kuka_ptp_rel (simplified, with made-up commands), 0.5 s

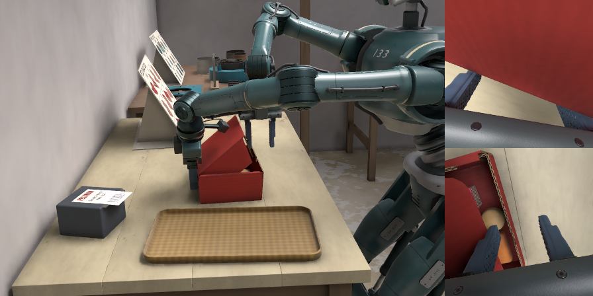R joints 114 21 -115 106 -71 69 -14, 404 -53 106, -1 0 -100, -100 -1 1, 50. L joints 93 6 -111 51 -58 63 36, 591 -9 48, 0 -34 -94, 0 94 -34, 90. Torso joints 326. Base. Camera 579 1367 538, -5 -95 -30, -100 6 -4

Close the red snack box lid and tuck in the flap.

R: PTP_REL {A1 1.53, A2 0.39, A3 0.61, A4 1.63, A5 2.18, A6 0.29, A7 0.66}
R: GRIP(50.2)
L: PTP_REL {A1 0.06, A2 0.05, A3 0.00, A4 0.10, A5 0.00, A6 0.00, A7 0.04}
